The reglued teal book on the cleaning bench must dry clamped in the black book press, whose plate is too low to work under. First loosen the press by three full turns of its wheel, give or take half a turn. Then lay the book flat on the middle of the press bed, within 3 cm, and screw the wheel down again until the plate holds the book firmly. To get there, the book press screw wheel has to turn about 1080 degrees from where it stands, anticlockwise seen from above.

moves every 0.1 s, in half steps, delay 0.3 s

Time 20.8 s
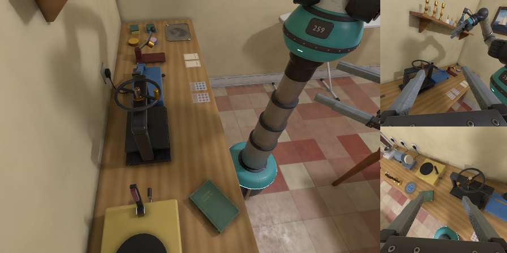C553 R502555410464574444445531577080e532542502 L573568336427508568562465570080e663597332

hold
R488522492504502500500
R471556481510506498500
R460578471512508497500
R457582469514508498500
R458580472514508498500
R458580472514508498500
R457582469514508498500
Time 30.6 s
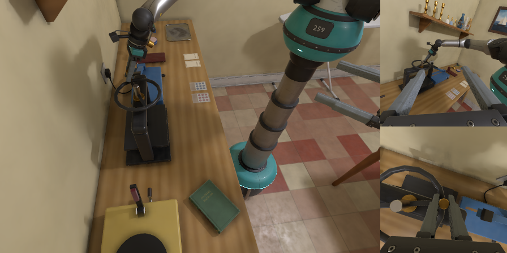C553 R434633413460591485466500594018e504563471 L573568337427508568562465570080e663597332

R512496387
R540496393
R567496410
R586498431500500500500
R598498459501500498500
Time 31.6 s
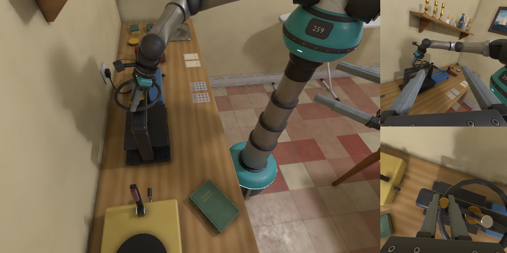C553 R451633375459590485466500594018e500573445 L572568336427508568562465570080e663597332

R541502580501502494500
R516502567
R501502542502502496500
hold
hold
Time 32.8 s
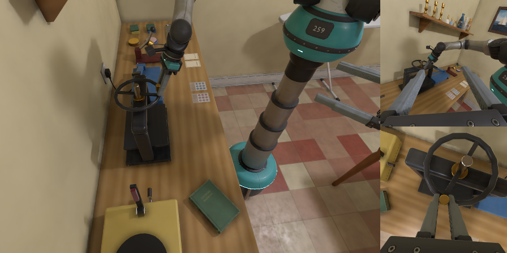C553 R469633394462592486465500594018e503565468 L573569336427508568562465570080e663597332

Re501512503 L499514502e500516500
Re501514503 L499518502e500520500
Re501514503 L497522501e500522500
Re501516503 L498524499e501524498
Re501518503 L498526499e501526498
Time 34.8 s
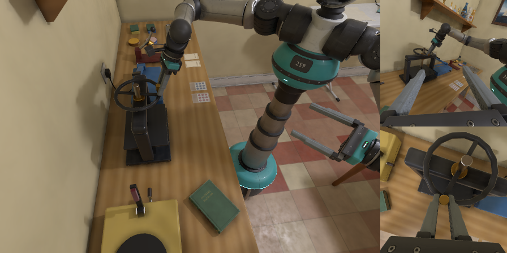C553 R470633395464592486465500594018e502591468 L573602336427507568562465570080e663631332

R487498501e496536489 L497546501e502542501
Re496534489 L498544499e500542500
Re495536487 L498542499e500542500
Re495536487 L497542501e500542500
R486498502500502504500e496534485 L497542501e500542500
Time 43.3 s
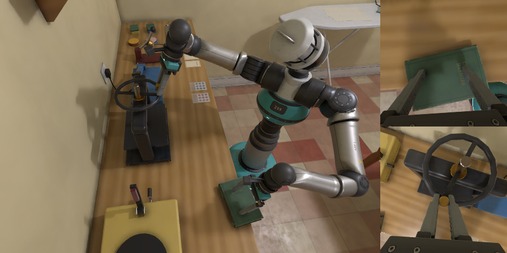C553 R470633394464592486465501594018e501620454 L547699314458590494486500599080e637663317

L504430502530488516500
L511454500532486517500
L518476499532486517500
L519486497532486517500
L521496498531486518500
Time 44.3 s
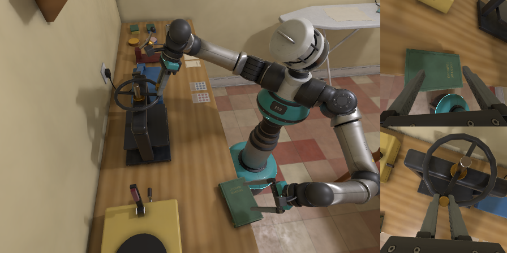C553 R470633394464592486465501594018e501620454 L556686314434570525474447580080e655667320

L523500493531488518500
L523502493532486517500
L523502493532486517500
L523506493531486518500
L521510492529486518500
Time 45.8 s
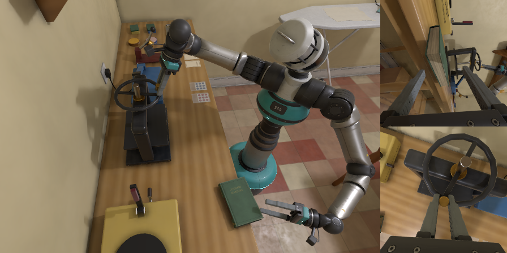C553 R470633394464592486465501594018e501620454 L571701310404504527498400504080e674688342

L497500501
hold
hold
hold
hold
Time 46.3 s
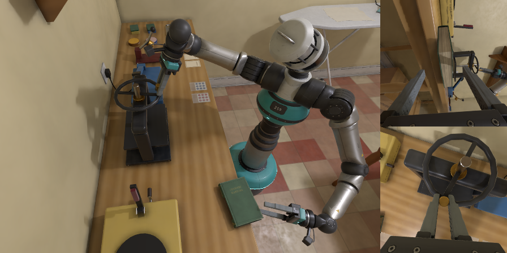C553 R470633394464592486465501594018e501620454 L571704310403500525500400500080e672692345

hold
L496500498
hold
L497500501
hold
L484500506500500500460
L457498511500498500460
L444498516500498500460
L454498514500500500460
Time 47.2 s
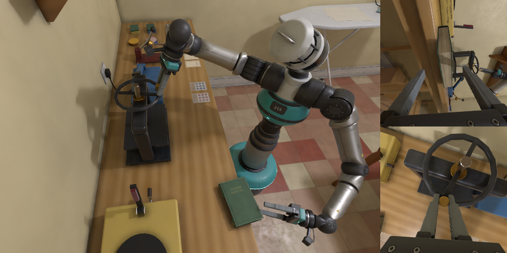C553 R470633394464592486465501594018e501620454 L569704310403500525500400500077e671692345

L472500509500500500460
L488500503500500500460
L497500501500500500460
hold
hold
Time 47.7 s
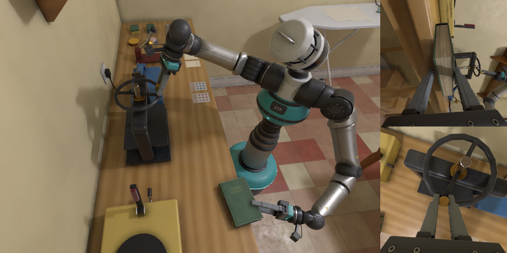C553 R470633394464592486465501594018e501620454 L560704313403500524500400500037e667694344

L495490506500500496500
L490470513500502496500
L481448527499504497500
L473442540501504498500
L461456561502506496500
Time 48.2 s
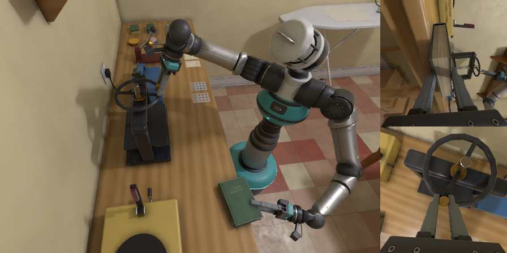C553 R470633394464592486465501594018e501620454 L559702314403501525499400500030e667694344

L453476580
L448490591503504499500
L449498593503506499500e479514504
L447498592501506498500e470514498
L446498594501504498500e465508491
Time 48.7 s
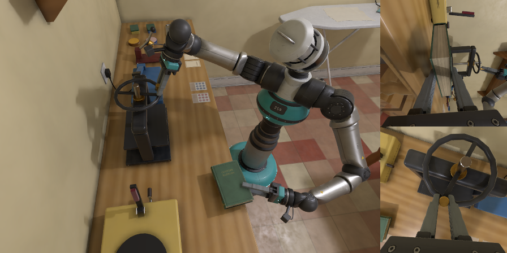C553 R470633394464592486465501594018e501620454 L550692329404505528494400500030e669689340

L446498594501504498500e460500482
L447500592501506498500
L448498591501506498500
L451498590501506498500
L449496593503506499500
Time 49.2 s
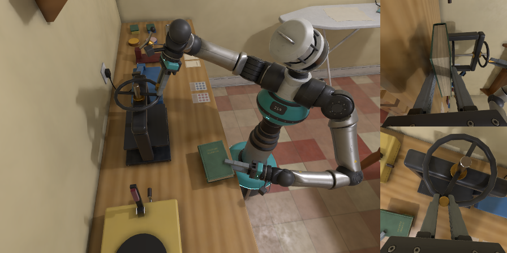C553 R470633394464592486465501594018e501620454 L535692357406509533491400499030e659690336

L448498595503504499500
L447498592501502498500
L448498591501504498500
L447500584503504499500
L445500574503504499500e436514554
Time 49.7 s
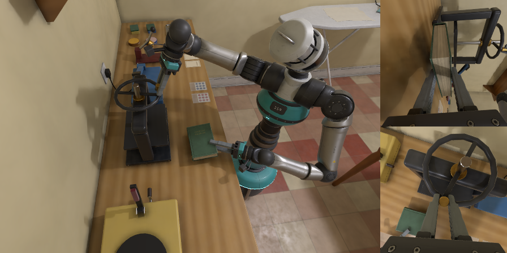C553 R470633394464592486465501594018e501620454 L521692381407512536487401499030e641703349

L440500556e434502538
L435498537e436496526
L454498519e458494514
L481498507
hold
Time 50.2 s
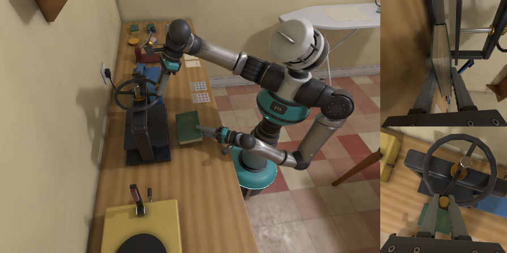C553 R470633394464592486465501594018e501620454 L505692397409513538485401498030e623707363

hold
L477498496
L452498494
L442498493
L444498492
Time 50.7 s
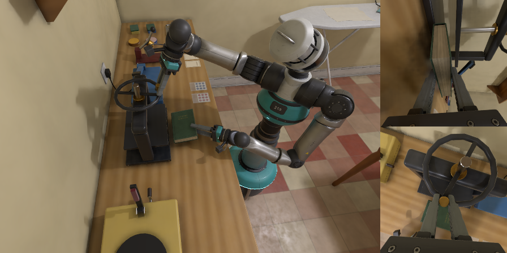C553 R470633394464592486465501594018e501620454 L503692398409513538485401498030e621706364

L446498493
L444498492
L446500493
L449500492e457466489
L461502493e467472490
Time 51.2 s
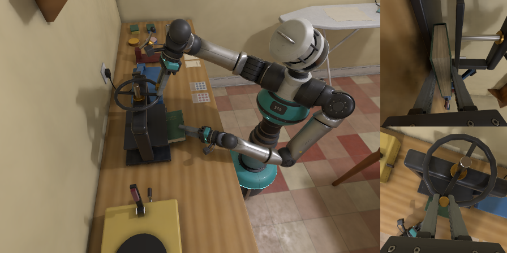C553 R470633394464592486465501594018e501620454 L486692396409513539486401498030e606699362

L476504496e479482493
L487504499e491492496
hold
hold
hold
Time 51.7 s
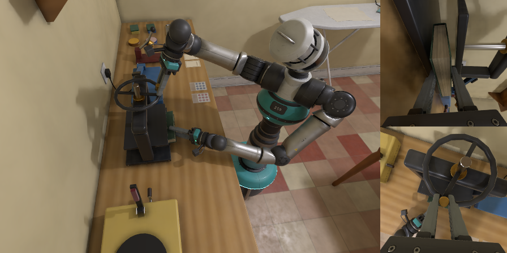C553 R470633394464592486465501594018e501620454 L478693395409512539486401498030e599693360

L498508499498500499519
L498512499
L499514497
L500512500
L500512500
L503512499
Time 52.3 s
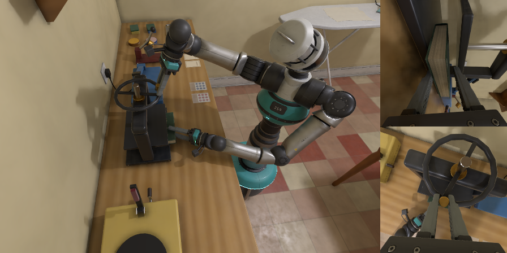C553 R470633394464592486465501594018e501620454 L477694395409512539486401498047e598693360

L519508491
L538504484
L547502479
L546500481
L527500488
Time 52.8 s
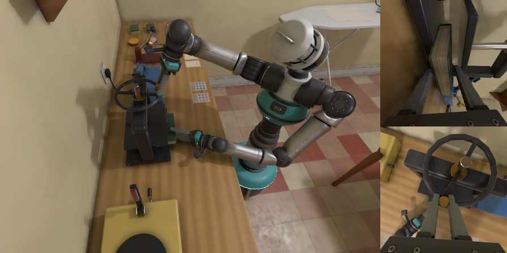C553 R470633394464592486465501594018e501620454 L482696393409512539486401498049e603695358

L508502497
hold
hold
hold
hold
hold
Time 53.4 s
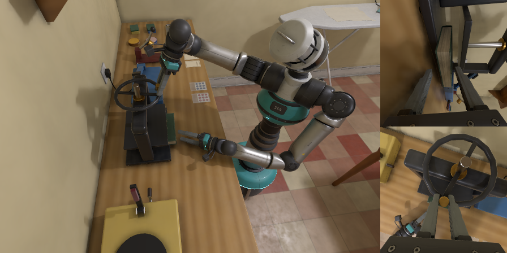C553 R470633394464592486465501594018e501620454 L488696390409512539486401498049e609698356

L497502501
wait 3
L496500518496500498460
L495500535493500497460
L494500543493500497460
L494500541493500497466
L495500540491500496500e489504528
L494500537493500497500e486496516
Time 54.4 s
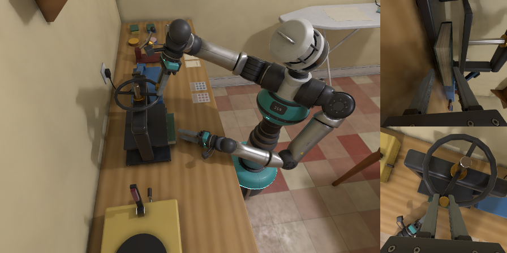C553 R470633394464592486465501594018e501620454 L488696395409515538485401502030e608700362

L485502524496502498500e480488500
L473502506e474480490
L465502495e468472483
L459498494e463466481
L455498493e458462486
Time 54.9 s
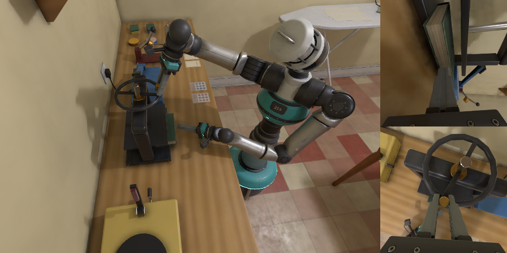C553 R470633394464592486465501594018e501620454 L485696403409519538483402507000e603698365

L455500493e458458486
L454500495e456450485
L455502493498498499500e456446487
L455500493
L457500494
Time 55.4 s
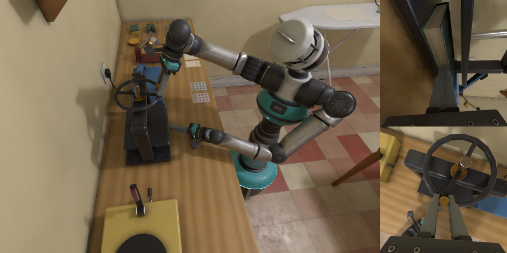C553 R470633394464592486465501594018e501620454 L475696402410519538483402507000e594690361

L470498493
hold
hold
hold
L533500491e536542483
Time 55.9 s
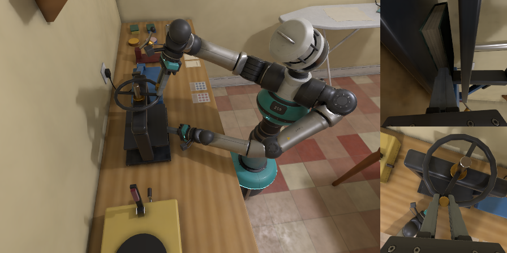C553 R470633394464592486465501594018e501620454 L465696401409519538482402507000e583675359

L564494476e569572468
L576488462
L577482467
L578478467
L578474467e571522455
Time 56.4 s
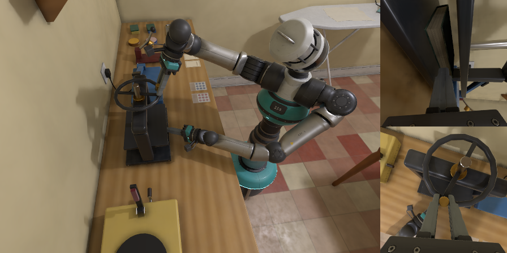C553 R470633394464592486465501594018e501620454 L472695398409519537482402507000e591683356

L578472467e569512454
L573472469e565506459
L546482481
hold
L499500502
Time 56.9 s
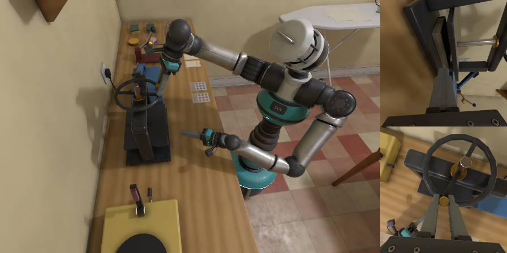C553 R470633394464592486465501594018e501620454 L496688388409519537482402508000e614692343

hold
R489500500
R490500478e502484486
R487500450501500503500e504470471
R466500425500498504500e503466449
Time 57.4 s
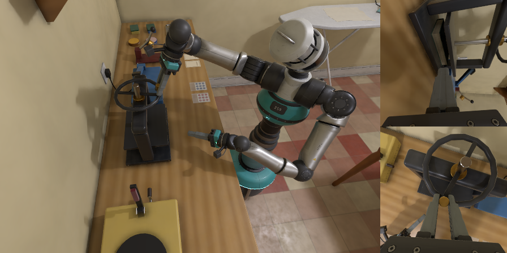C553 R470633394464592486465501594018e501620454 L500686386409519537482402508000e615692342

R443500417500498504500e503470427
R418500430500500504500
R401498451499498506500 L500500500
R393498484501498507500
R390496514501500507500
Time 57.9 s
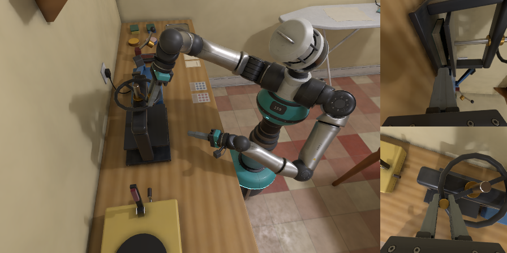C553 R459633377462591485466501594018e502613440 L499686386409519537482402508000e615692342

R397496548
R411496576500500504500
R436496603
R463496615
R495496618503502499500
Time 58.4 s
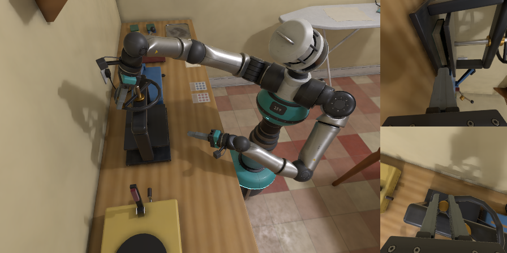C553 R432633380459590484465501594018e504611427 L499686386409519537482402507000e615692342

R524498612503500497500
R552498598
R577500583504498495500
R595500556505498494500
R604502532506500492500
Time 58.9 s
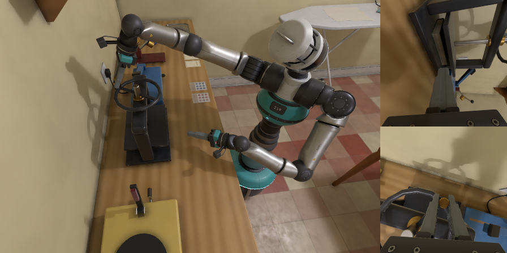C553 R432633409458589484466501594018e502617452 L499686386409519538482402508000e615692342

R610502499
R608502470505498494500
R594502437503496493500e500482489
R575502413e494468464
R545502395
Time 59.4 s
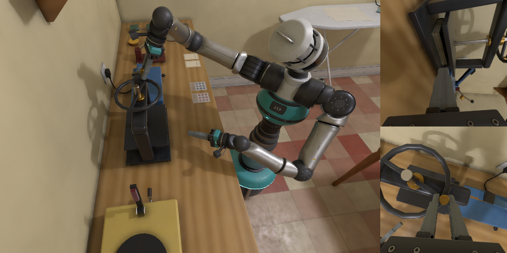C553 R456633416460591486467500594018e504624467 L499686386409519537482402508000e615692342

R519502386
R488502387500498500500
R462502395501498503500
R435502411500498504500
R413500430499498506500
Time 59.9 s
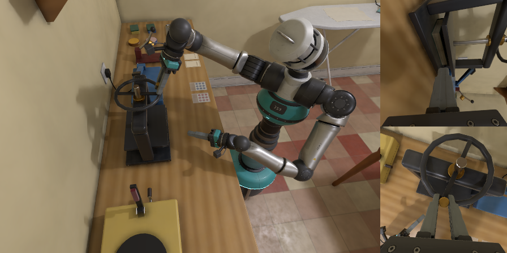C553 R469633390463592486466501594018e502615453 L499686386409519537482402508000e615692342

R398500458499500506500
R389498487501500507500
R391498523
R396498554500500504500
R417498587
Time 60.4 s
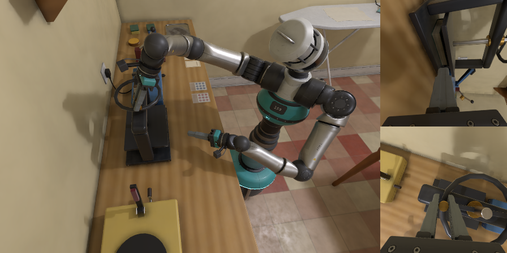C553 R447633373460591484465501594018e503611432 L499686386409519537482402508000e616692342

R439498611501502503500
R472498621
R500496616503500499500
R530498608504500495500
R556500595
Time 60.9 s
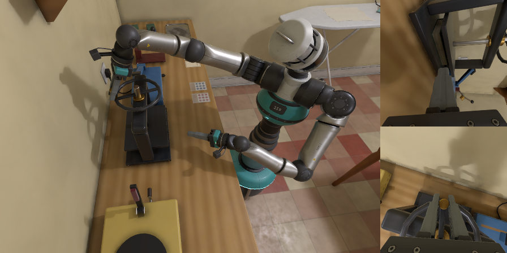C553 R427633390458589483466501594018e503611430 L499686386409519537482402508000e615692342

R580500576504498495500
R598500555505498494500
R608502523505500494500e515522559
R612502496503500493500
R605502462503498493500
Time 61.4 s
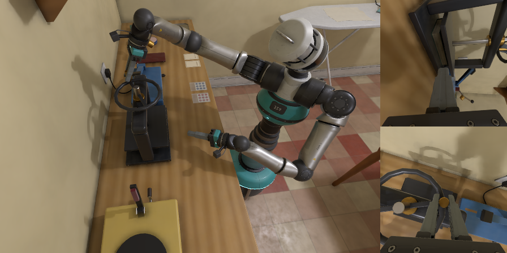C553 R442633416459590484466501594018e503621463 L499686386409519538482402508000e615692342

R589502435
R568502408502496496500
R543502394
R516502406
R499502429e496472450
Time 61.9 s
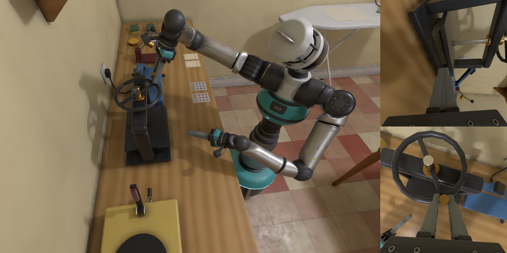C553 R468633406462592486467501594018e504621464 L499686386409519537482402508000e615692342

R494502460502498501500
R496502485
hold
hold
R492502474
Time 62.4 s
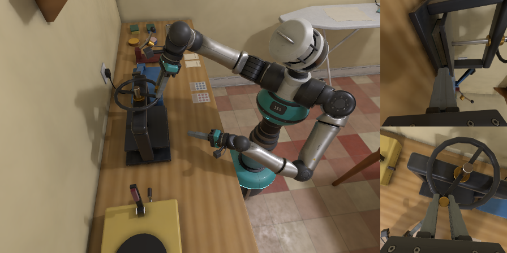C553 R469633391462591486466501594018e503615454 L499686386409519537482402508000e615692342

R479502449502498501500
R454502431501498503500
R430500431500498504500
R406500446500498504500
R393498469502500505500
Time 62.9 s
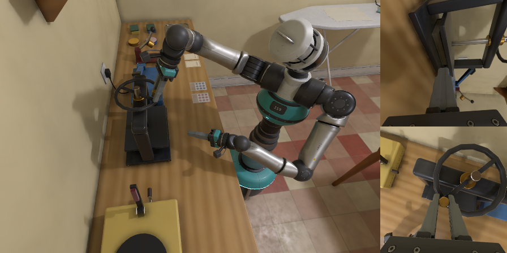C553 R466633384462591485466501594018e502614450 L499686386409519537482402508000e615692342

R389498503501500507500
R393496533
R407496565
R424496591
R452498610
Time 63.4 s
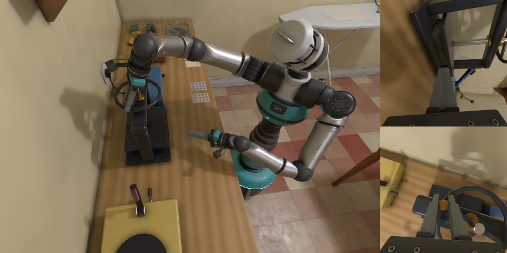C553 R438633376460590484465501594018e504611428 L499686386409519537482402508000e615692342

R480498616
R513498611
R540498606503500497500
R570500589504500495500
R588500568504500495500
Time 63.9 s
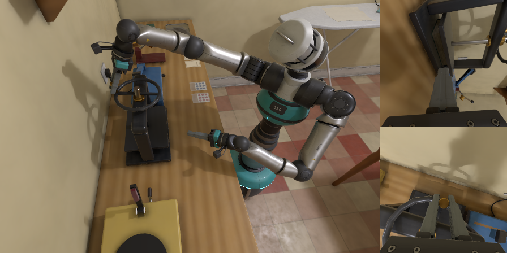C553 R428633401458589484466501594018e502613443 L499686386409519537482402508000e615692342

R605500541503498493500
R611502513e513518550
R608502481505500494500e509504524
R601502456
R581502427502498495500
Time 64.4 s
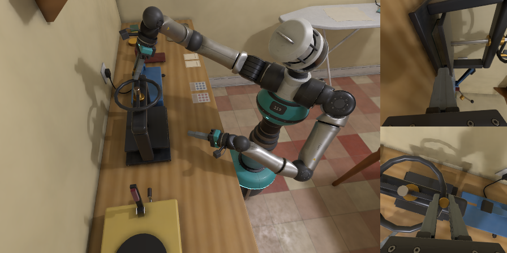C553 R451633417460590485466501594018e504622467 L499686386409519538482402508000e615692342

R562502407
R533502392
R504502390503498499500
R471502395502498501500e496462417
R444502405500498504500
